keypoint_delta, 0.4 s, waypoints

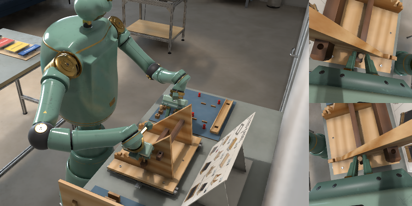R -23 907 952, 22 86 45, 90 0 -43, 14. L 95 929 1199, -22 86 -45, -90 0 43, 26. Base. Camera 1037, 1 56 83, 100 -2 0

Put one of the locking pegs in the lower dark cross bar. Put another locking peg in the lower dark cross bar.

R500511500514500493488500505 L500500500 B500500500
